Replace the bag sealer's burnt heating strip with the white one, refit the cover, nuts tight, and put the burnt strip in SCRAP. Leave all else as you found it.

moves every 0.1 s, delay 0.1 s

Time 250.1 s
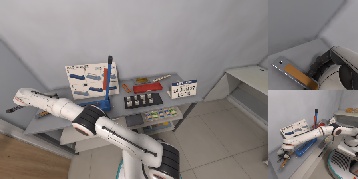C545 R336656355502600501444501583035t522537676i534593678m509593678r486560580l469559572e454588293

Rt499493500i500507500m500508500r500497504l501498505
Rt499496500i500506500r500498508l501496506
Rr500499506l501498507
R501498499r500500504l500499504
Rr500500503l501500502
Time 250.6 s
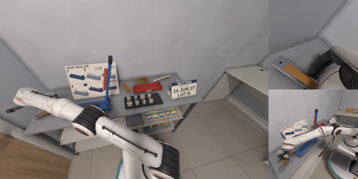C545 R336656355502600501444501583049t521531677i534601678m509601678r486557587l469555579e454588293

Rr500500503l501500502
Rr500500503l501500502
R502497500r500500503l500500503
R502487499i500501500r499500503
R502476498l500500502
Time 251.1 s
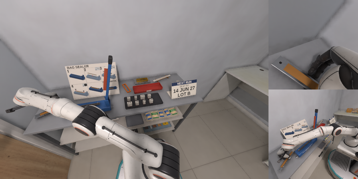C545 R336655355503600501444501583049t521531677i534601678m509601678r486557592l470555583e454588293

R512471495500503500500r500500501
R524474492500506500500
R533477489500507500500t500501500i500499500m500499500
R539483487500507500500t501506499i499497499m500497499r500500499l501500499
R544485488500507500500t500504500i500496500m500496500r500500501l501500500
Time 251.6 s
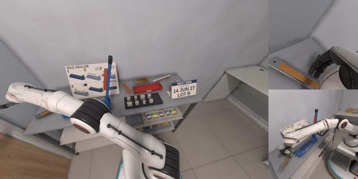C545 R348642351501600501453500588047t521532676i534601678m509600678r486557593l470555584e466567288

R547482491500508499500t500502500i500499500m500499500r500499500
R549482495499508499500t500505499i500497500m500497499r500500498l500501498
R551487501499508499500t500502500i500497500m500496500r499500500l500500501
R553492506499508498500t500503500i500496500r500500501l500500501
R553496510499508498500i500496500m500497501
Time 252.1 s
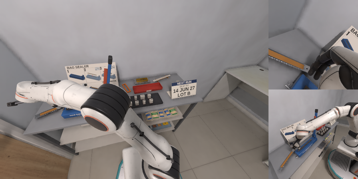C545 R372635349500600500465500594037t522537676i534596678m509595678r486557593l470556584e482551283

R554499512499509499500t500499500i500501500m499500500
R553502512500509499500t500506499i499497500m500496499r500500498l500500499
R544505509500507498500t499499501i500500501m500499500r499500500l501500500
R528510505500505498500t500501500i500499500m500499500
R514511502t500507499i500496499m500496499r500501498l500500498
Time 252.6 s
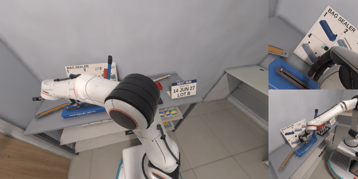C545 R398636354499600500479500598032t521539676i533594678m509592678r486557593l470555584e499541280

R506507501t500501500i500499500m500501500r501500500l500500501
R503501501500501499500r500500501l500500501
hold
hold
R500507499500499500500
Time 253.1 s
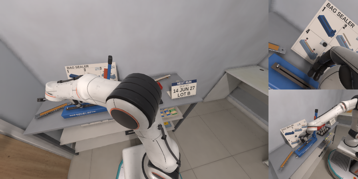C545 R400638354501600499481501598031t521540676i534593678m509593678r486557594l470555585e499541280

R499515499
R499516500
R500511500
R501505499500500500500
hold
